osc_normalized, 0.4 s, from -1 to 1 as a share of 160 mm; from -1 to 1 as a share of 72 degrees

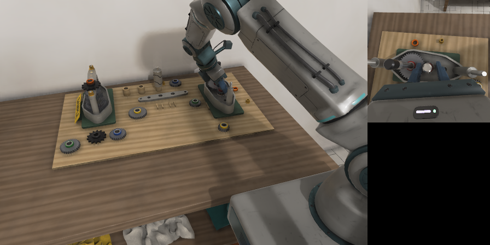R 647 42 75, 7 -50 -86, -99 -14 0, 37. Base. Camera -132 403 613, 74 -20 -64, -27 -96 -1

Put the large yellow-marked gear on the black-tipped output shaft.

[-0.003, 0.021, 0.442, 0.002, 0.005, 0.007, 0.32, 0.000, 0.000, 0.000]
